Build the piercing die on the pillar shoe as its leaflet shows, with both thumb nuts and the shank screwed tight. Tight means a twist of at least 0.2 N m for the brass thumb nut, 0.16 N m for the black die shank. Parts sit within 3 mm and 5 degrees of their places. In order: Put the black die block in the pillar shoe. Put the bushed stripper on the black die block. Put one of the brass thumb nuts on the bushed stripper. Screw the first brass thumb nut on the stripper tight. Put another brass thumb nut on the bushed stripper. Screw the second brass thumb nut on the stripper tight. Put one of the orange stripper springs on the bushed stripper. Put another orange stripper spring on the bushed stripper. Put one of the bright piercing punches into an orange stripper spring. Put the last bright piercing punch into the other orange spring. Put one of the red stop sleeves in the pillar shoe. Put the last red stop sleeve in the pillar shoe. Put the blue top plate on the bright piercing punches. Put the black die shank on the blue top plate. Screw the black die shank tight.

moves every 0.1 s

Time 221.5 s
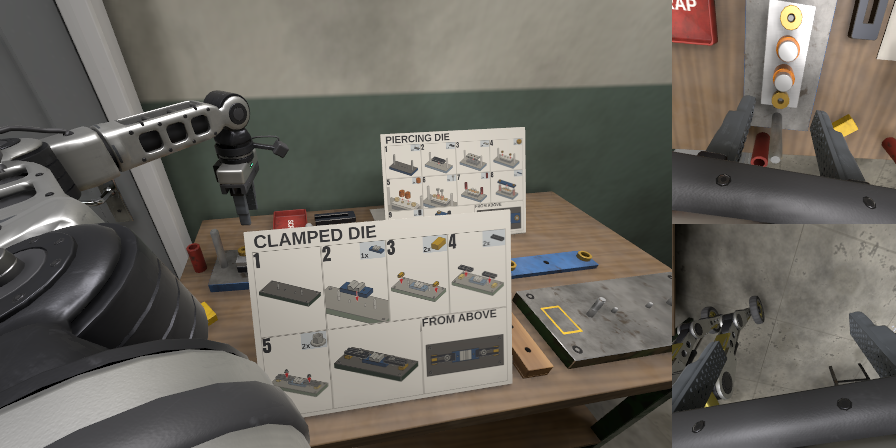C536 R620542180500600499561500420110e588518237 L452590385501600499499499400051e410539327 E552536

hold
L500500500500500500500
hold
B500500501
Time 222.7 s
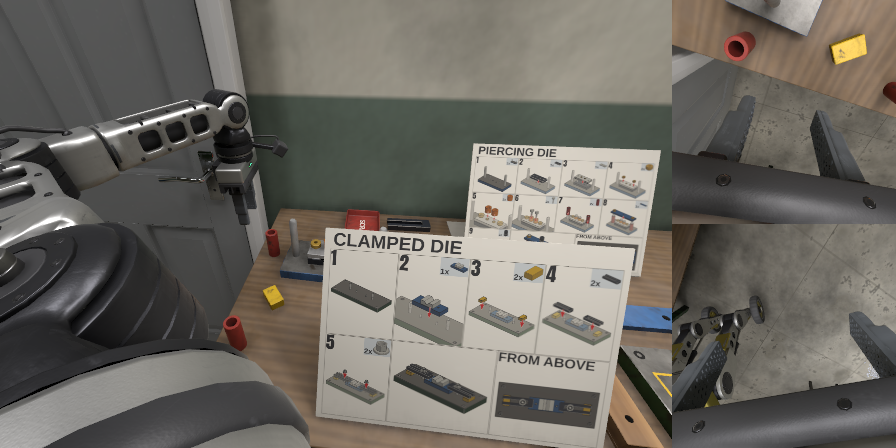C536 R620542181500600499561500420110e588519234 L452590385501600499499499400051e413539329 E552536

B500500561
B500500550
R500500499 B500500536
B500500521
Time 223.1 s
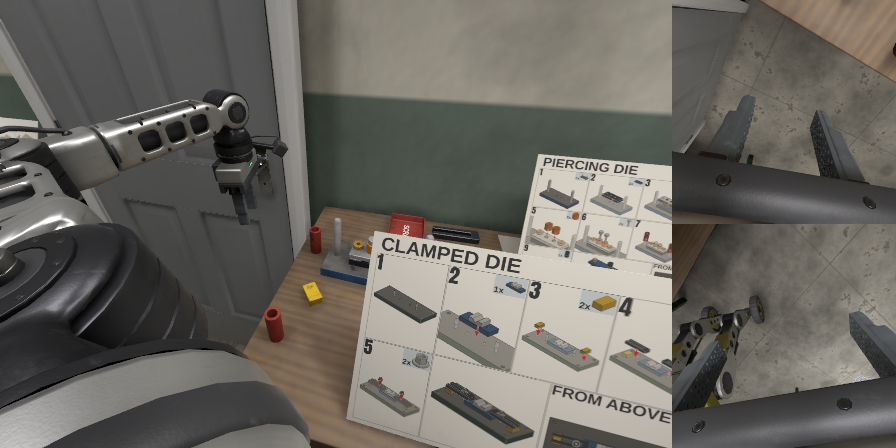C536 R620542181500600499561499420110e588519236 L452590385501600499499499400051e411539327 E552536

R500500499 L501500500
R500500498 L502500500
hold
hold
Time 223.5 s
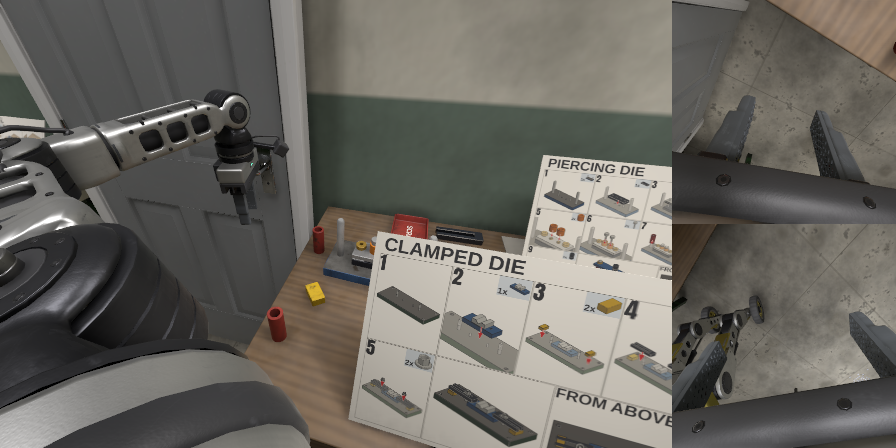C536 R620542180500600499561500420110e588518236 L452590385501600499499499400051e410539327 E552536

hold
L504501502500501500500
L510503505500503500500
L519506510500505500500
L526508515500507500500
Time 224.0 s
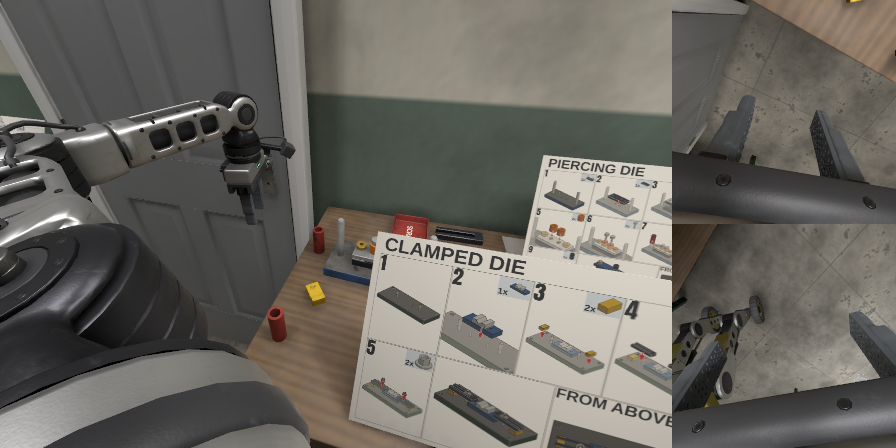C536 R620542180500600499561500420110e588518237 L456591388500600499495499400051e413538330 E552536

L532511520501509500500
L536514524501510500500
L540515526501511500500
L542514527501511500500
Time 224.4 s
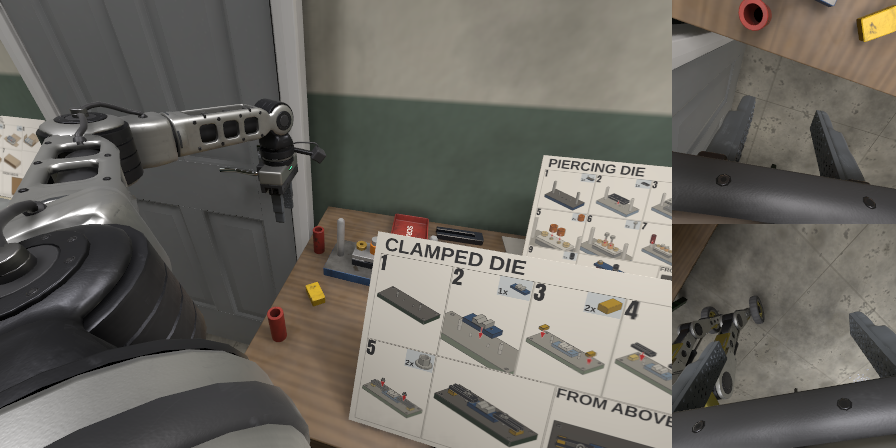C536 R620541180500600499561500420110e588518236 L472597397500600499480499402051e427535341 E552536

L538512523500510500500
L532509518501509500500
L523506513501506500500
L514504508501503500500
